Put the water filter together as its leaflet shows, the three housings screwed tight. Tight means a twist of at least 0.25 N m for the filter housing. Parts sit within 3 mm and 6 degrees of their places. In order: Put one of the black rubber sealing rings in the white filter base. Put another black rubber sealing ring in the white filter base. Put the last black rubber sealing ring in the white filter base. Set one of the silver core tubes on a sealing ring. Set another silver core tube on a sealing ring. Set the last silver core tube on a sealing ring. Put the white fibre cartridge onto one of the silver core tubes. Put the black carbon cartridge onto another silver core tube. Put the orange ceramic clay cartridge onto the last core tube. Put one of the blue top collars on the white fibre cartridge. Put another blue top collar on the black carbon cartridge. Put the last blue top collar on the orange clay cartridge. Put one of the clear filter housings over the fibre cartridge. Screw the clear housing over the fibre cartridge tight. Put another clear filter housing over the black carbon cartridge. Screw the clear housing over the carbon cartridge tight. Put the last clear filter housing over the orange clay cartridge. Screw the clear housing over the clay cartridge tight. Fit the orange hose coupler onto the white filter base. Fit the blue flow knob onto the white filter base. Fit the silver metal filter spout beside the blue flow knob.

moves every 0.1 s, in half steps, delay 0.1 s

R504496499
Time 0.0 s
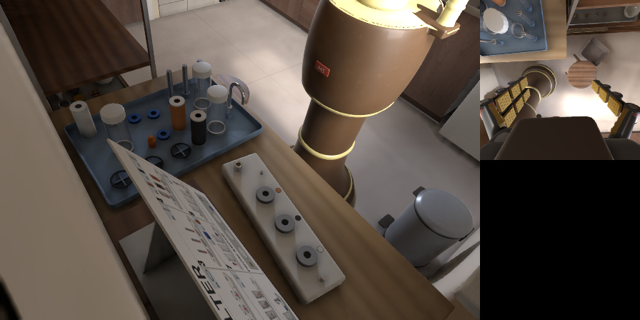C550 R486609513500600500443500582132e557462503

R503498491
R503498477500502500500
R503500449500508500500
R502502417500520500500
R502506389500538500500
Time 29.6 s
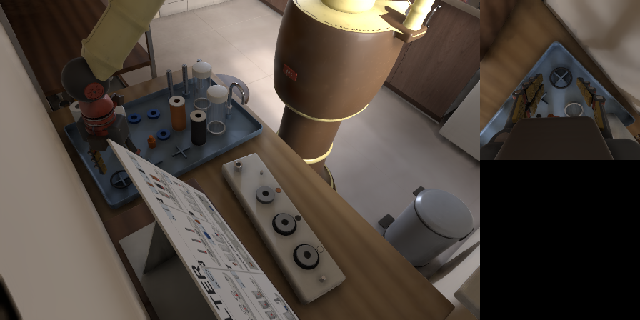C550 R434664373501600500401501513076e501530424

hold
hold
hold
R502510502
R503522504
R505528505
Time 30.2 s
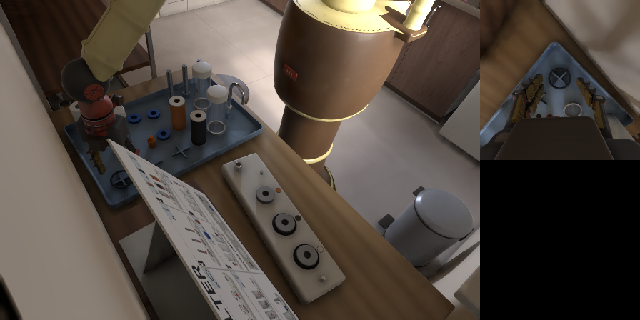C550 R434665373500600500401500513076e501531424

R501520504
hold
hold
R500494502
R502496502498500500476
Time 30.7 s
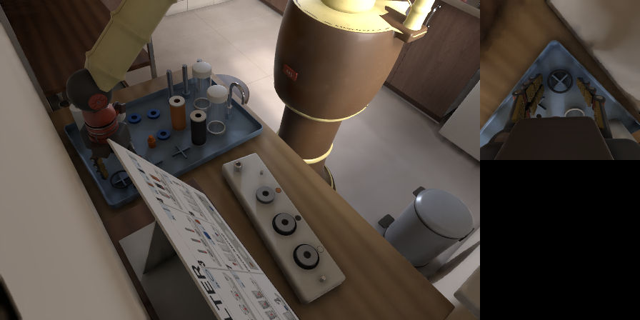C550 R434670373500600500401500513076e501535424

hold
hold
hold
hold
hold
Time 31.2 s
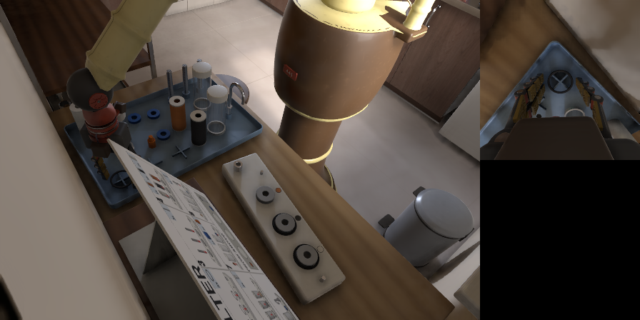C550 R434670373500600500401500513068e501535424

hold
hold
hold
R501496504500500500493
hold
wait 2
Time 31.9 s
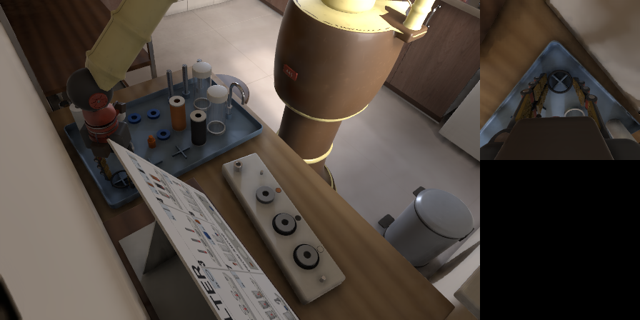C550 R434670373500600500401500513057e501535424

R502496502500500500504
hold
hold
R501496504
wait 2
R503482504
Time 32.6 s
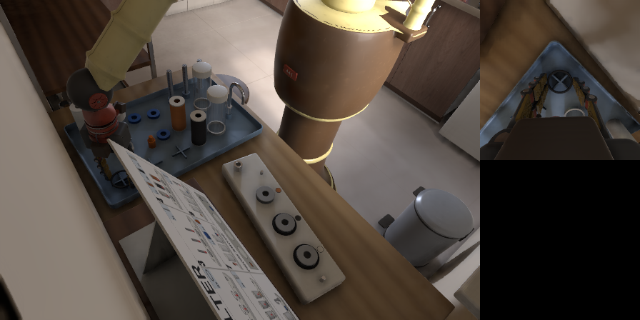C550 R434670373500600500401500513057e501535424

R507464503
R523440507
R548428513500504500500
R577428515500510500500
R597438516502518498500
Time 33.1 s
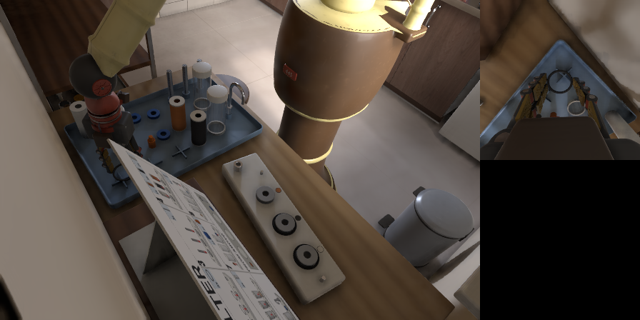C550 R438661374499600499401500514058e504523425

R611456514502528498500
R613466509502536498500
R614478505502540498500
R611484502502540498500
R613490497500540498500
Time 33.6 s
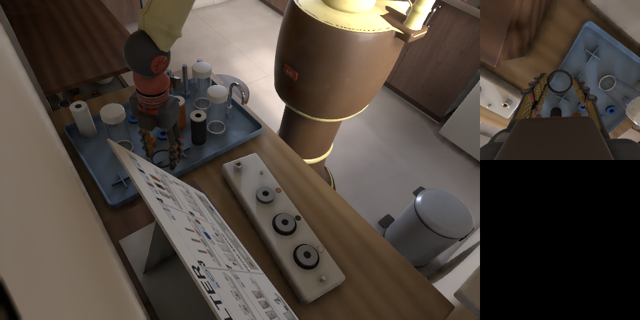C550 R465650376499600500407499538057e518502425

R612494491500540498500
R611500485500540498500
R610506482500540498500
R610512478500540498500
R607514472500538498500
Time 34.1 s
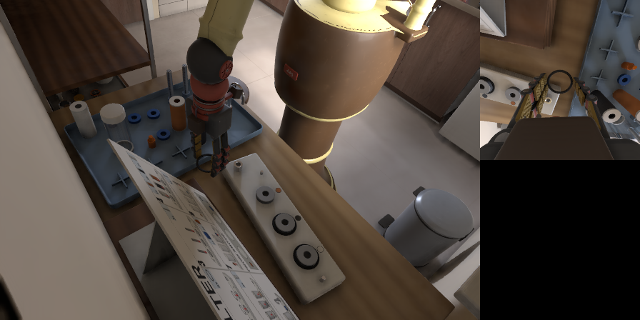C550 R493650373499600500426499568057e532495421

R606518466500536498500
R604520464500534498500
R594520464498526498500
R578518466498516498500
R555512476
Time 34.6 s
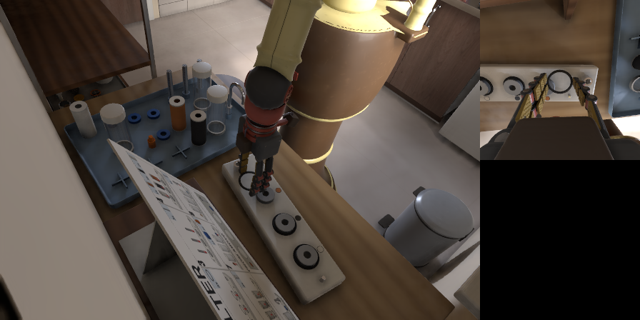C550 R520655364499600500450499587057e546496412

R532508485
R514502496
R504498501
hold
hold
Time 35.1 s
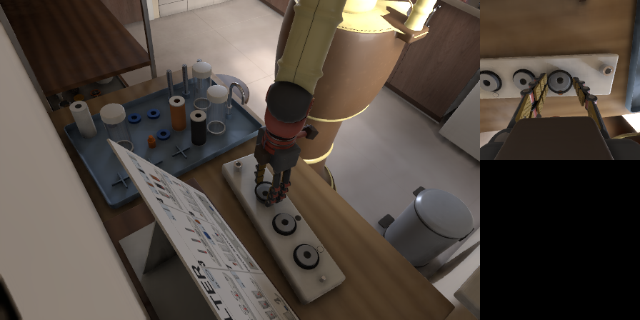C550 R528658360500600500452500588057e550498409

hold
R500500502
R500504502
R500508502
R500510502
R498508502
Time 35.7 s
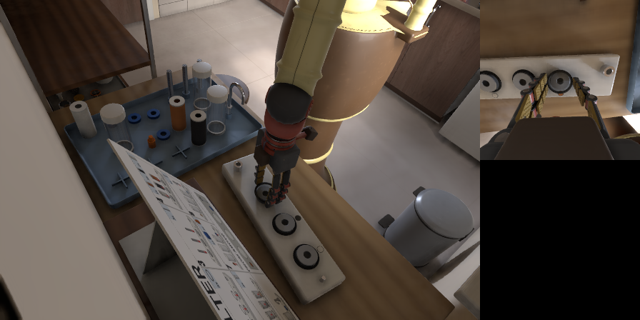C550 R528659360500600500452500588057e550499408

R498504502
R500500502
R502500502
R503500504
R503500506
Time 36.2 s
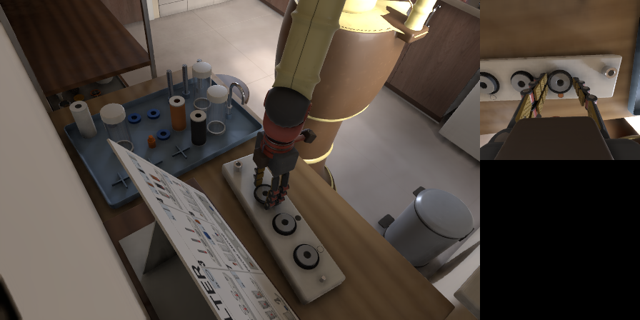C550 R527661360500600500452500588057e549500408

R501502506
R499500504
R498498500
hold
R500500500500502500500
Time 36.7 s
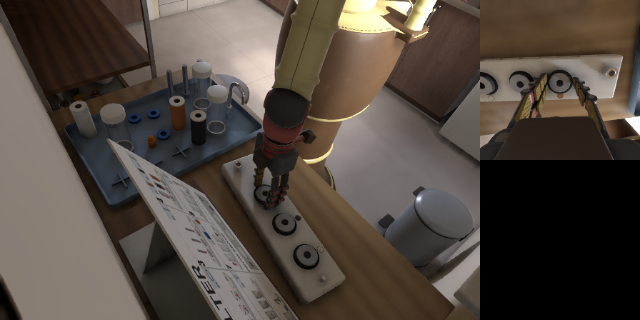C550 R527662360500600500452500588057e549501408

R500502502
R500502502
R501500504500500500514
R501498504500500500509
hold
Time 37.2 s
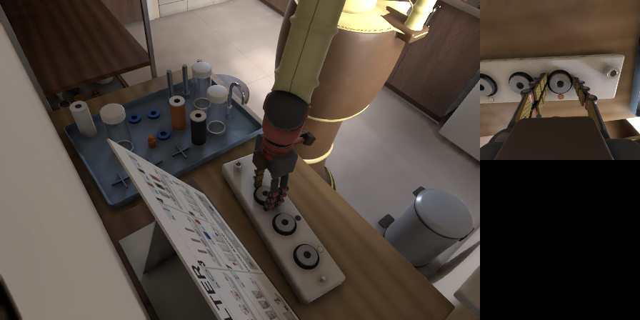C550 R527663360500600500453500588057e549502407

hold
hold
hold
R502496502498500500509
R500490502
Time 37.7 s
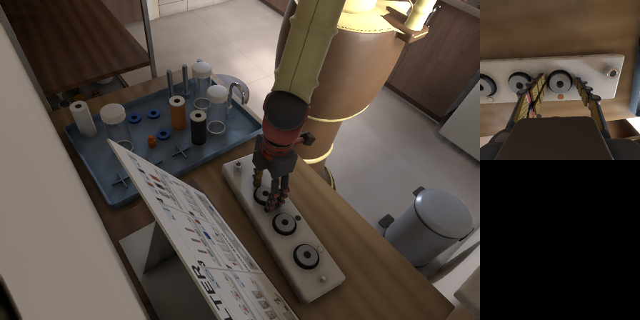C550 R527663360500600500453500588067e549502407

R501484504
R500476502
R500472502
R500470502
R501476504
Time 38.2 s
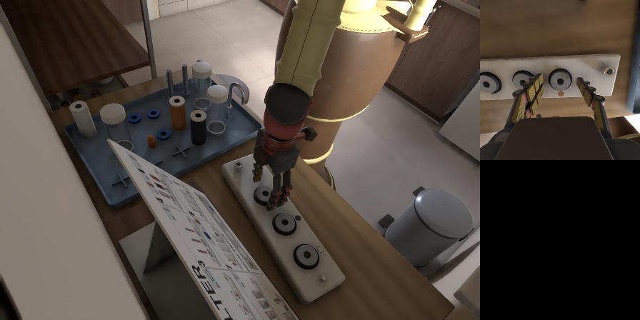C550 R527659360500600499453501588075e550499409

R500484502
hold
R500496502
hold
hold
R490490512
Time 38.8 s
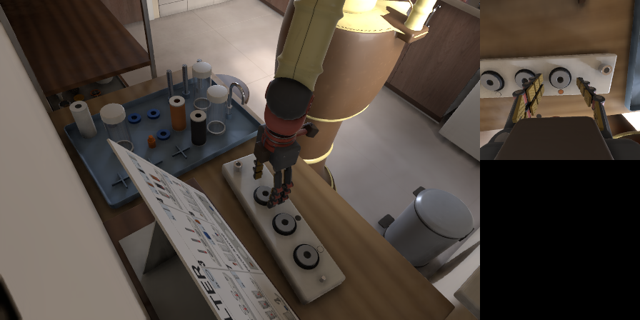C550 R527656360500600499453501588075e550497410

R475484522
R452472542
R434464558500500500460
R422458570500500500460
R418460575502500500460
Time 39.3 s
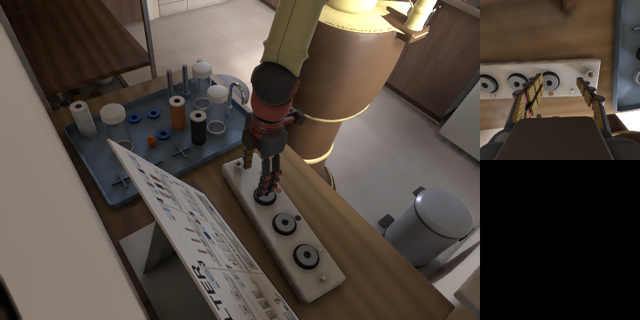C550 R519652367500600499453501588075e545492415

R417462581
R419464581
R422466586500500502462
R422468588
R425470592
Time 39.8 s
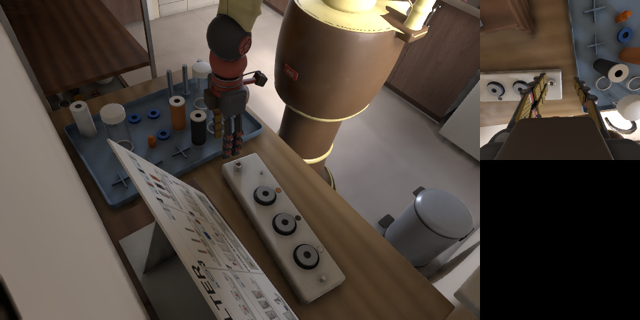C550 R498643386501600499453501588054e535485430

R427474592
R429478595
R432480599
R434482601
R436484602
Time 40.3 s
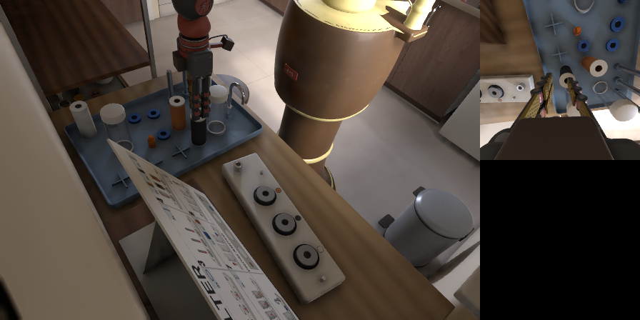C550 R479638410500600499453501588032e526480445

R439490606
R443492608
R445496607
R449496607
R456500598
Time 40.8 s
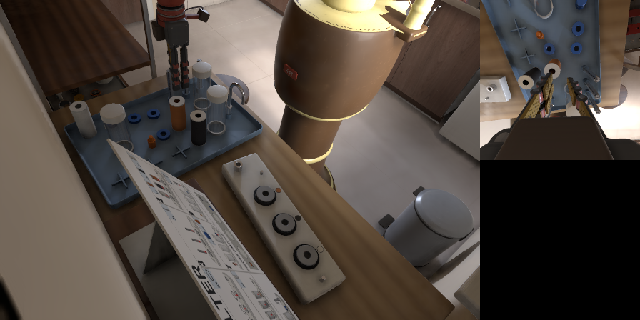C550 R464636436500600499453501588032e519479460

R466500582
R476502558
R487500536
R496498517
hold
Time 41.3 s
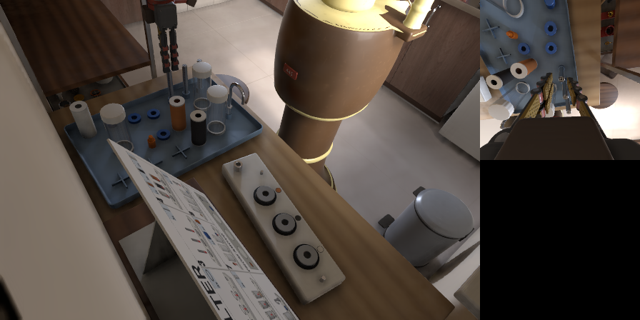C550 R456636455500600499453501588032e514480470

hold
hold
hold
hold
R504498497
hold
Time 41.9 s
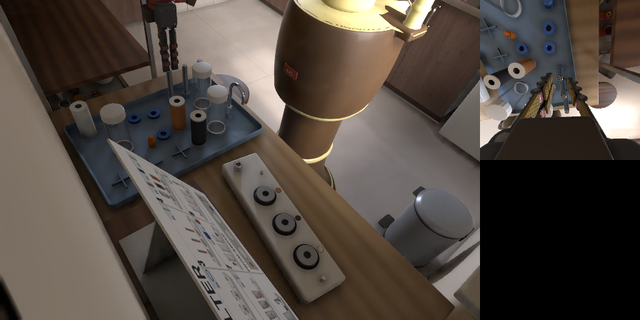C550 R456636455500600500453500588032e514480470

hold
hold
R504514501
R504534501
R504550499
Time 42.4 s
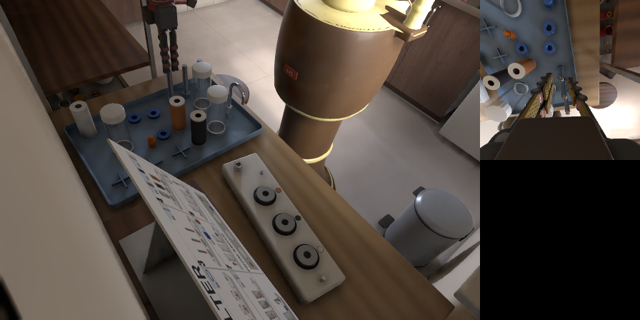C550 R456639455500600500453500588032e513481470

R500548500
R504546499
R502540502
R504530499
R502520502
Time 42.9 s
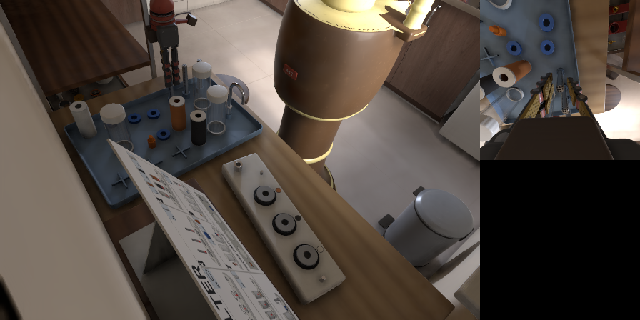C550 R456651455500600500453500588032e507490468

R504510499
hold
R502496500
R502496500500500500475
hold
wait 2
